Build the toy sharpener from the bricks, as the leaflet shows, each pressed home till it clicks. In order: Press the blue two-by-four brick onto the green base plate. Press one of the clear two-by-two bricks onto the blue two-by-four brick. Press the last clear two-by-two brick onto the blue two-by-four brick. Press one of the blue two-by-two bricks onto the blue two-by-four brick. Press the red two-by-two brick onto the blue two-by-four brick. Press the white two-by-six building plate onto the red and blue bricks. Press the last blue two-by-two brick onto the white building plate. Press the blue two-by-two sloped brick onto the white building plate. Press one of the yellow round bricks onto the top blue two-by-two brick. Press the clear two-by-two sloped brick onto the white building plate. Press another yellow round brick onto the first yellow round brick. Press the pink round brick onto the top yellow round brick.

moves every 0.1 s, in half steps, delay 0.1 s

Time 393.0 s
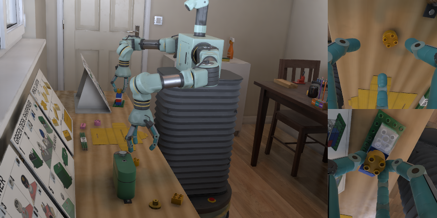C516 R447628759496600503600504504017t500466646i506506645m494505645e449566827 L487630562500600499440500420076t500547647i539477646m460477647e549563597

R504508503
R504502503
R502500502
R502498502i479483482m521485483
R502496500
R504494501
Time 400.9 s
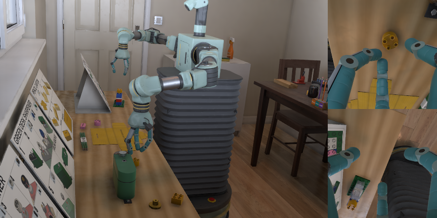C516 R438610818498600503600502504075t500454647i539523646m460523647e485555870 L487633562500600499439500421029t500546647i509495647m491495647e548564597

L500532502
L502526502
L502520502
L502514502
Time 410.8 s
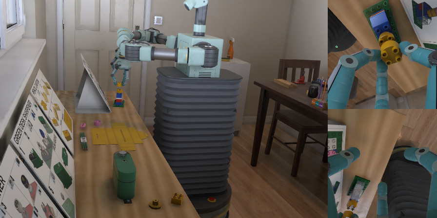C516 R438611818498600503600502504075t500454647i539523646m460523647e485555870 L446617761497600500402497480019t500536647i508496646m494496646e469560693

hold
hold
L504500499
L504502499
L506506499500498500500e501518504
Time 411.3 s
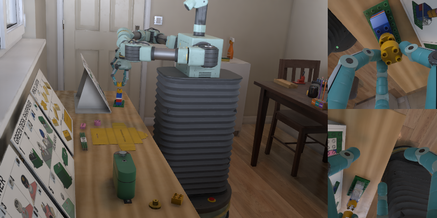C516 R438611818498600503600502504075t500454647i539523646m460523647e485555870 L446617760497600500402497481019t500536647i508496646m494496646e469560693

L504510499502498500500
L504512499
L504512499
L506510499
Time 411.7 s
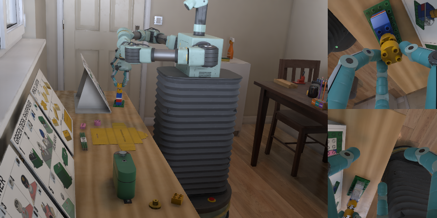C516 R438611818498600503600502504075t500454647i539523646m460523647e485555870 L447619760497600501402497480019t500536647i508496646m494496646e469563692

L506506499
L504504499
hold
hold
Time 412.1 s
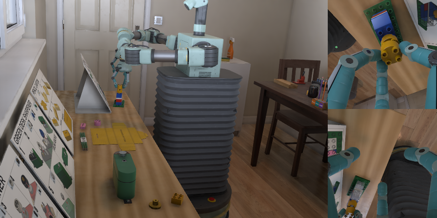C516 R438611818498600503600502504075t500454647i539523646m460523647e485555870 L447621760497600501402497480019t500536647i508496646m494496646e469564692

hold
L502496498502498500500
L500498498
hold
L502498500
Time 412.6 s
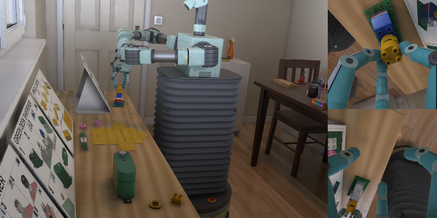C516 R438611818498600503600502504075t500454647i539523646m460523647e485555870 L447621760497600502402497480019t500536647i508496646m494496646e469564692

L502498500
L504500501
L502500498
L502500498
hold
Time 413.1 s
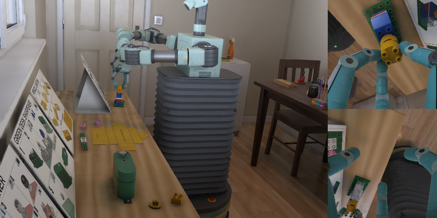C516 R438611818498600503600502504075t500454647i539523646m460523647e485555870 L447621761497600502402497479019t500536647i508496646m494496646e469565692

hold
L502500498t500473489i486515488m513516488
L502504498t500471488i484517486m515517486
L502506498t500473490
L502508498i484517486
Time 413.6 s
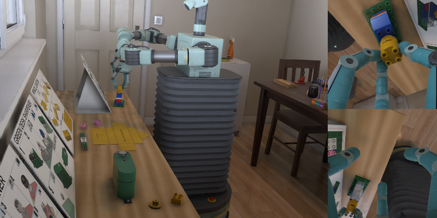C516 R438611818498600503600502504075t500454647i539523646m460523647e485555870 L447622761497600502402497480018t500536646i507496645m495496646e469565692

L502512498
L502514498
L502516498
L503516496
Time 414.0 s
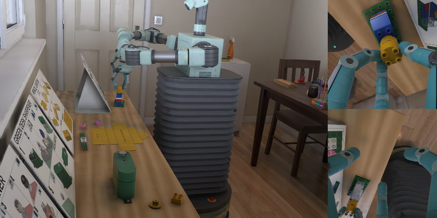C516 R438611818497600503600502504075t500454647i539523646m460523647e485555870 L447622761496600502402497479018t500536646i507496645m495496646e469566692

hold
Lt500473489m513517487
Li485517487
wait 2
L500508498i486517487m512517488
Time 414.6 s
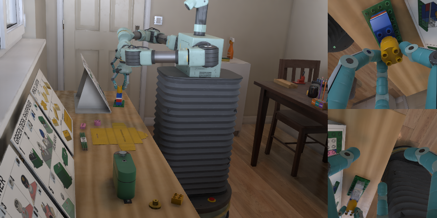C516 R438611818498600503600502504075t500454647i539523646m460523647e485555870 L447623761496600502402497480017t500536646i507496645m495497645e469566692

L500504498
L500502498
L500500500
L502498500
L502496498
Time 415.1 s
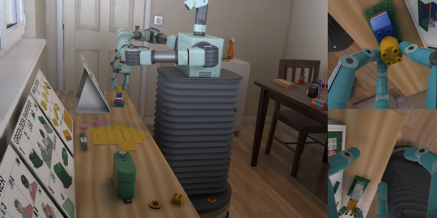C516 R438611818498600503600502504075t500454647i539523646m460523647e485555870 L447623761497600502402497479018t500536646i507496645m495497645e469566692

L502496498m511517489
Li487518488
hold
hold
L502500498
hold
L502502498
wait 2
Lt500486496i492508495m506507496
Lt500500501i499500500m501500500
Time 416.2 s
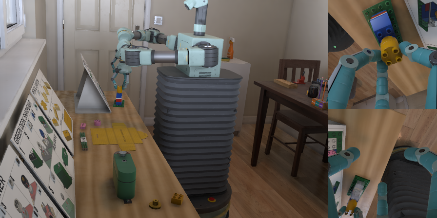C516 R438611818498600503600502504075t500454647i539523646m460523647e485555870 L447622761497600502402497480019t500537646i507496646m494496646e469566692

Lt500501500i501499500m499499500
Lt500502500i503499500m497499500
Lt500503499i504499499m497499499
Lt500507500i512494500m489494500
Lt500516500i527485500m474486500
L504496499t500517500i528484501m470484501
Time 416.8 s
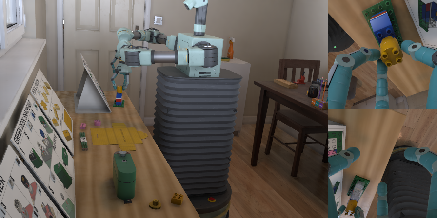C516 R438611818498600503600502504075t500454647i539523646m460523647e485555870 L447623761497600502402497479029t500542646i512493645m490493645e469566692

Lt500510500
Lt500501500
Lt500496500m496497500
Lt500494500
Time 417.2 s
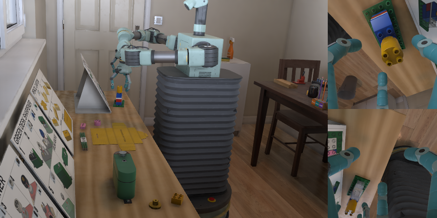C516 R438611818498600503600502504075t500454647i539523646m460523647e485555870 L447623761497600502402497479081t500557646i539478646m462478647e469566692

Lt500494500
Lt500493500
hold
hold
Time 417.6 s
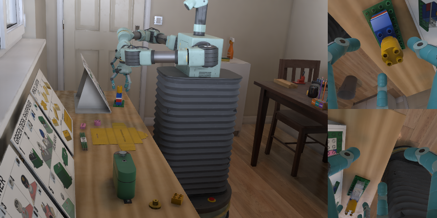C516 R438611818498600503600502504075t500454647i539523646m460523647e485555870 L447623761497600502402497479078t500549646i540477646m461477647e469566692

L502484498
L502468498
L503450494
L505440485
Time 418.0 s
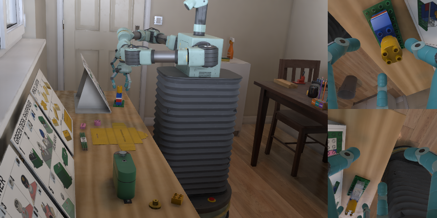C516 R438611818498600503600502504075t500454647i539523646m460523647e485555870 L447621761497600502402497479076t500546646i540477646m461477647e469565692

L508446461500496498500
L511460433498494498500
L516474405498492498500
L524482389498492498500
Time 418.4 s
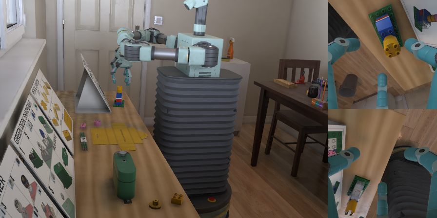C516 R438611818498600503600502504075t500454647i539523646m460523647e485555870 L448613756497600502403498478076t500546646i540477646m461477647e469559687

L527490383498492498500
L527496385498492498500
L523500390497492495500e521510402
L521502392497490495500
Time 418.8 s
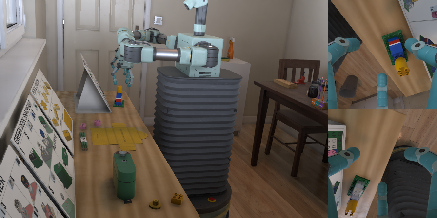C516 R438611818498600503600502504075t500454647i539523646m460523647e485555870 L452611737498600501404498474076t500546646i540477646m461477647e471558669

L516508389498488498500
L508510385498484500500
L500514384500482500500
L496514385500482500500
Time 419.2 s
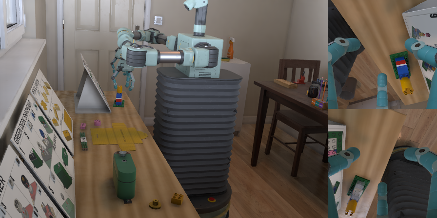C516 R438611818498600503600502504075t500454647i539523646m460523647e485555870 L454612719500600500406499467076t500546646i540477646m461477647e476560652

L494516385500482498500
L492518384498482500500
L485524387498482500500
L478528394500482500500
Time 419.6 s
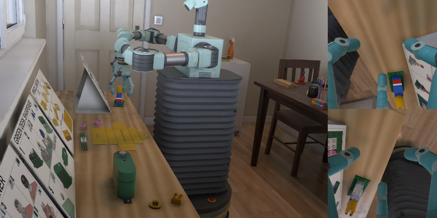C516 R438611818498600503600502504075t500454647i539523646m460523647e485555870 L453615699500600500410500457076t500546646i540477646m461477647e484561636

L462532401500482500500
L447536408500482500500
L434538412500484502500
L431540415500484502500
